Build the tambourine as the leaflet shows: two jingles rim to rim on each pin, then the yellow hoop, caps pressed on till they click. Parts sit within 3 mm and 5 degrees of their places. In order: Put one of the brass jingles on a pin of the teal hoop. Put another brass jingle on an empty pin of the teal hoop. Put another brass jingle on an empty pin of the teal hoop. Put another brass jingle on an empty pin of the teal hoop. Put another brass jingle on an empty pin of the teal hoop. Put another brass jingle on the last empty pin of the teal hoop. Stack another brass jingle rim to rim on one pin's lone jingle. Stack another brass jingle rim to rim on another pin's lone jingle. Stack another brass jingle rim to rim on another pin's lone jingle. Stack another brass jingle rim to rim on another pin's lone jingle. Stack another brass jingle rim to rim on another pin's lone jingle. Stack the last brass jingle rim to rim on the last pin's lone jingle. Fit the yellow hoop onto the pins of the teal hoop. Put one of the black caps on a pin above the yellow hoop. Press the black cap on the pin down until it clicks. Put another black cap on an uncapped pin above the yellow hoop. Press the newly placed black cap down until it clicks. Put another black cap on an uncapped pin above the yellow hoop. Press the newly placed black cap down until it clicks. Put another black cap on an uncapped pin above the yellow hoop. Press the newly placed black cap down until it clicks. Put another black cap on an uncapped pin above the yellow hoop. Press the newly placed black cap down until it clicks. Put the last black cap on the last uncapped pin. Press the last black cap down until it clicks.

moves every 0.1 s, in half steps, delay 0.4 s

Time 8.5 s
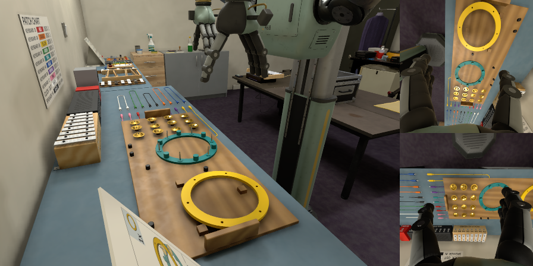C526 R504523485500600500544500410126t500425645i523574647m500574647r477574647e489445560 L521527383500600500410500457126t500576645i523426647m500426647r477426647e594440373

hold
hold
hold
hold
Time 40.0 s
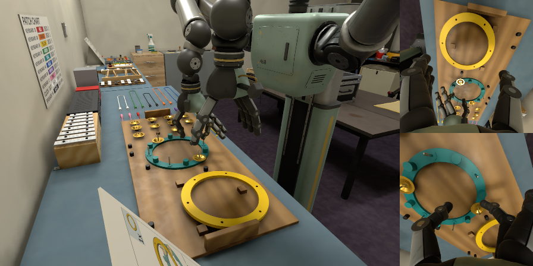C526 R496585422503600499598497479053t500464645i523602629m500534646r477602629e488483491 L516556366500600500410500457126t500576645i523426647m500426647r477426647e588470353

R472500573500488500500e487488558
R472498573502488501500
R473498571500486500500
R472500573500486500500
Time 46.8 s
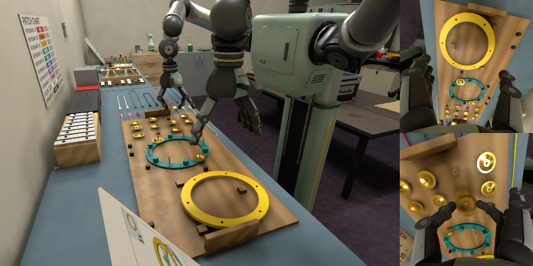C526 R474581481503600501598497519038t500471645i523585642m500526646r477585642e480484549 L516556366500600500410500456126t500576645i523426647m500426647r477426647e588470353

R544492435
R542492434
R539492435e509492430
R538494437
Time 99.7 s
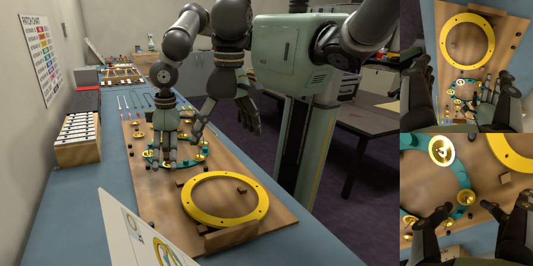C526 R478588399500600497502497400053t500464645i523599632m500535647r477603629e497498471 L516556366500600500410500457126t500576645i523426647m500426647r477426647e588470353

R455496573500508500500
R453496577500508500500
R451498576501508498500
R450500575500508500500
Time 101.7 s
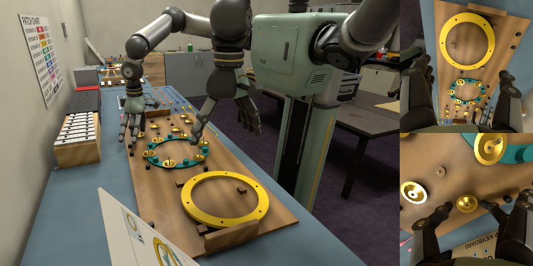C526 R443597451499600497484497401053t500464645i523599632m500535647r477603629e475498516 L516557366500600500410500457126t500576645i523426647m500426647r477426647e589470353

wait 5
R502498501
hold
hold
Rt500503500i500504497m500496500
Rt500505500m500495500
Rm500494500
Rt500505500m500494500
Rt500505500m500494500
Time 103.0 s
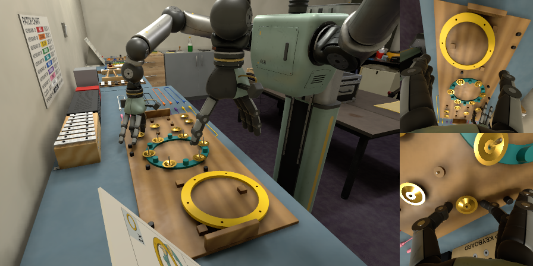C526 R443598451499600497484497401053t500464645i523599632m500535647r477603629e475498515 L516556366500600500410500457126t500576645i523426647m500426647r477426647e589470353

Rt500505500m500494500
Rt500505500m500499500
Rt500502499m500495498
Rt500505499i500497503m500490497r500495504
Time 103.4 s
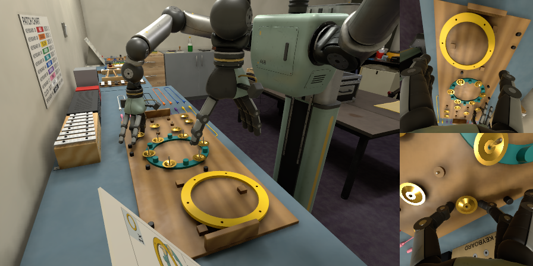C526 R443598451499600497484497401044t500468645i523602630m500529647r477603629e475498515 L516556366500600500410500457126t500576645i523426647m500426647r477426647e589470353

Ri500494505m500488497r500494505
Rt500506498r500494505
Ri500494505r500494505
Ri500494505r500494505
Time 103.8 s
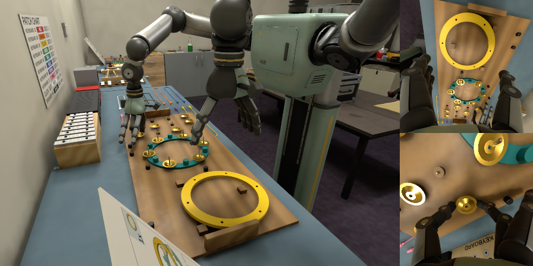C526 R443598451499600497484497401039t500471645i523603629m500528647r477603629e475498515 L516556366500600500410500457126t500576645i523426647m500426647r477426647e589470353

Rt500506499i500494505r500493505
Rr500493504
hold
R502496501i500498501r500495503
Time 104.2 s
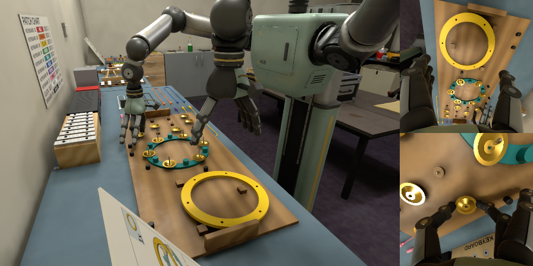C526 R443598451499600497484497401038t500471645i523597634m500526647r477596634e475498515 L516556366500600500410500456126t500576645i523426647m500426647r477426647e589470353

R502494501r500493504
R502492501
R502492501i500497502
R501490503i500495503r500497501
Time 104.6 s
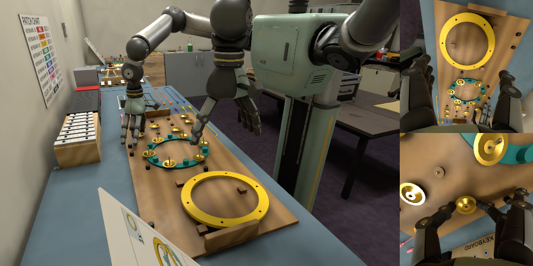C526 R443598451499600497484497401038t500471645i523591638m500526647r477588640e475498515 L516556366500600500410500457126t500576645i523426647m500426647r477426647e589470353

R501488503
R502488501
R502482501
R500472500i500498501m500491498
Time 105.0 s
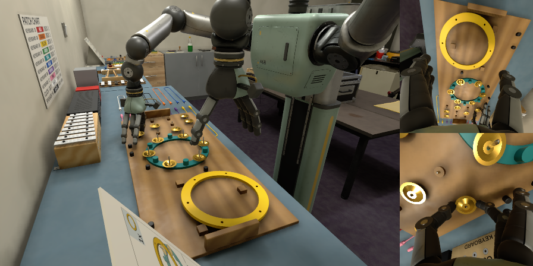C526 R443597451499600497484497401037t500471645i523590639m500526647r477582643e475497515 L516556366500600500410500457126t500576645i523426647m500426647r477426647e589470353

R500460500
R503450499
R512452489
R526464471500496500500
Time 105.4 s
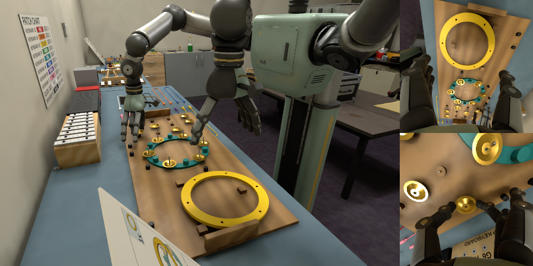C526 R442594451499600497484497401037t500471645i523585642m500526647r477580644e475496515 L516556366500600500410500457126t500576645i523426647m500426647r477426647e589470353

R538480453500494500500i500498501
R544490443501494498500e515494448
R547494438501492498500e516496441
R548494433500492500500e517500440
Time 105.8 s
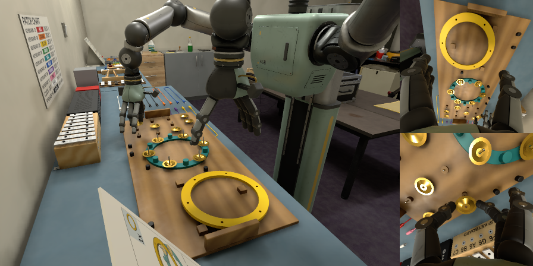C526 R443586450499600497484497401038t500471645i523584643m500526647r477580644e477491515 L516556366500600500410500457126t500576645i523426647m500426647r477426647e589470353

R549494432499492502500e521504438
R550496430500492500500e525506435
R551494428498492499500e529506433
R552492431498492499500
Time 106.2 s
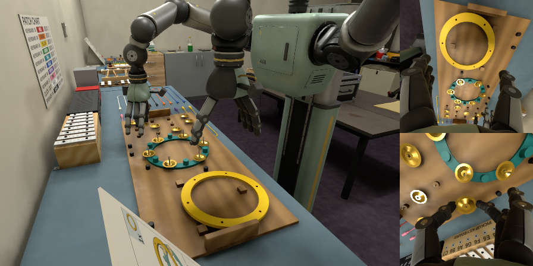C526 R452582437500600498489498401038t500471645i523582643m500526647r477580644e479489506 L516556366500600500410500457126t500576645i523426647m500426647r477426647e589470353

R550494437499492502500
R548494436499492502500
R546494439500494500500
R544494443
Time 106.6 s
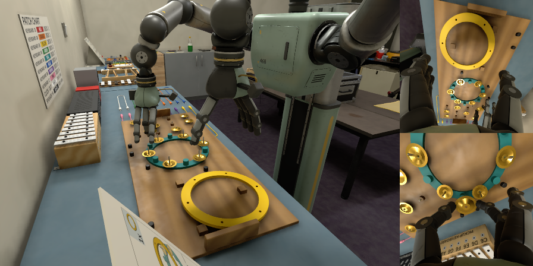C526 R462581421500600497495497400038t500471645i523582644m500526647r477580644e485489492 L516556366500600500410500457126t500576645i523426647m500426647r477426647e589470353

R539504451498498499500
R529516462
R519526479
R509530494499500502500
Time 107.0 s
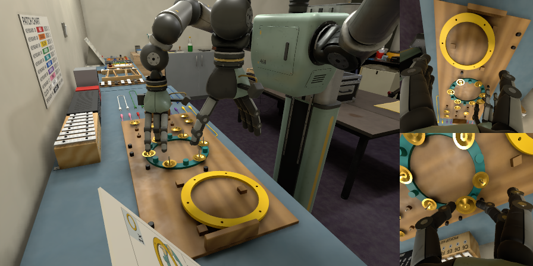C526 R472580407500600497501497400038t500471645i523582644m500526647r477580644e492491479 L516556366500600500410500457126t500576645i523426647m500426647r477426647e588470353

R503526502
R502518504
R501510506
hold
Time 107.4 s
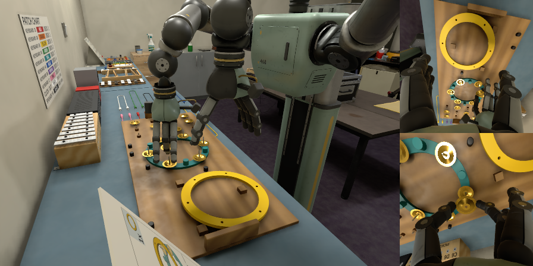C526 R479583398501600497501497400038t500471645i523582644m500526647r477580644e498495471 L516556366500600500410500457126t500576645i523426647m500426647r477426647e588470353

hold
hold
hold
hold
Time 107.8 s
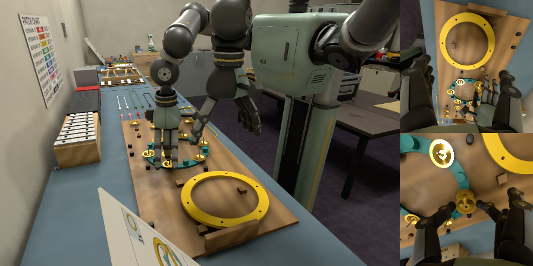C526 R479588398500600497501497400038t500471645i523582644m500526647r477580644e497497471 L516556366500600500410500457126t500576645i523426647m500426647r477426647e588470353

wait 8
R501500506
R501504506
R500504504
R500504504
R502504504
R502502504
hold
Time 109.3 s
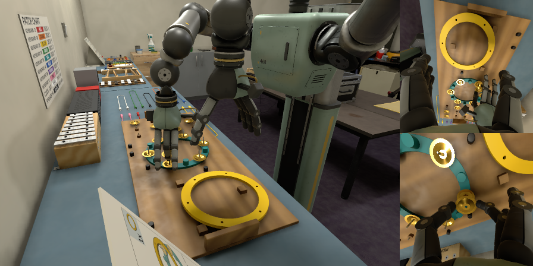C526 R479588398500600497501497400038t500471645i523582644m500526647r477580644e497498471 L516556366500600500410500457126t500576645i523426647m500426647r477426647e588470353

R501500503
hold
hold
hold
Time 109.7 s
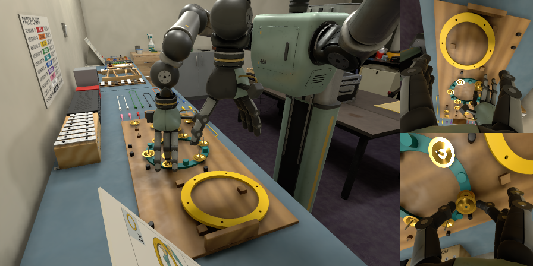C526 R479589398500600497501497400038t500471645i523582644m500526647r477580644e497498471 L516556366500600500410500457126t500576645i523426647m500426647r477426647e588470353

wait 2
R502498504
hold
R502500504
R502502504
R502504504
R501504503
R501506503
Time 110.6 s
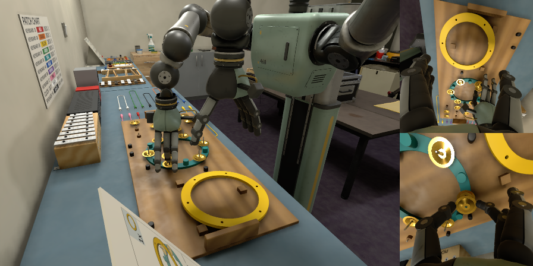C526 R479590398500600497501497400038t500471645i523582644m500526647r477580644e497498471 L516556366500600500410500457126t500576645i523426647m500426647r477426647e588470353

R501508503
R500510504e505504492
R500512504
R502510504
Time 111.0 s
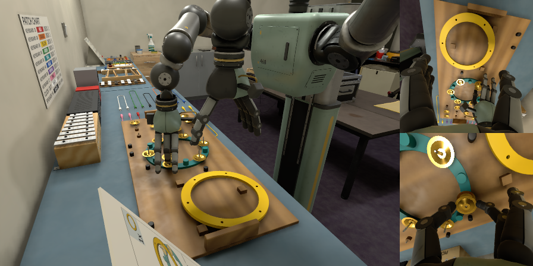C526 R479591398500600497501497400038t500471645i523582644m500526647r477580644e497499471 L516556366500600500410500457126t500576645i523426647m500426647r477426647e588470353

R502510504
R501508503
R501506503
hold
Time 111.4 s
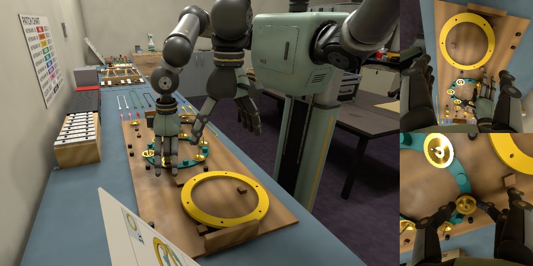C526 R479594398500600497501497400038t500471645i523582644m500526647r477580644e497500471 L516556366500600500410500457126t500576645i523426647m500426647r477426647e588470353

hold
R502498504
hold
hold
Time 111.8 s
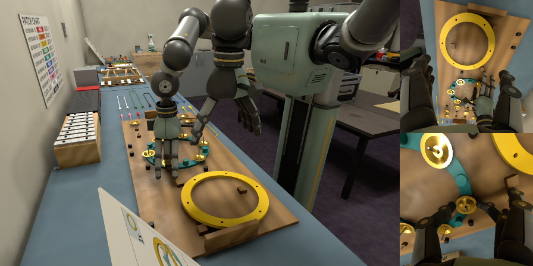C526 R479595398500600497501497400038t500471645i523582644m500526647r477580644e497501470 L516557366500600500410500457126t500576645i523426647m500426647r477426647e588470353

Rt500505499m500493499
Rt500502500m500498500
Rt500499500m500501500
hold
Rt500499500
Rt500498500m500501500
Rt500496500m500503500
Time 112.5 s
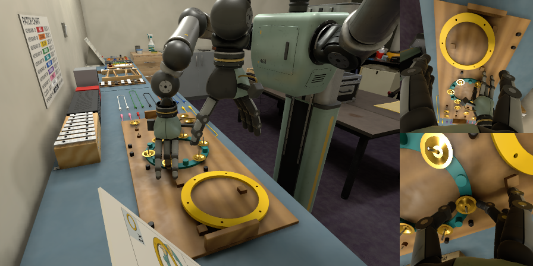C526 R479596398500600497501497400038t500471645i523582644m500526647r477580644e497501471 L516556366500600500410500457126t500576645i523426647m500426647r477426647e588470353

Rt500493500i500507496m500508500r500507496
Rt500494500i500513492r500515492
Rt500497500i500516489r500516490
Rm500502500r500514490
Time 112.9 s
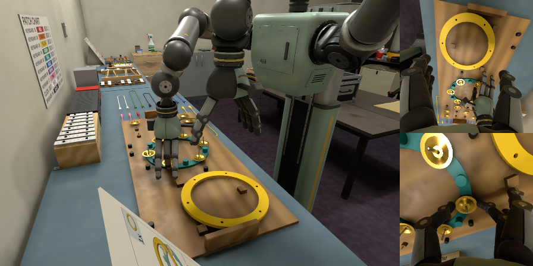C526 R479596398500600497501497400041t500469645i523582644m500528647r477580644e497501471 L516556366500600500410500457126t500576645i523426647m500426647r477426647e588470353

Ri500509493r500506495
Ri500506495
hold
Ri500502498
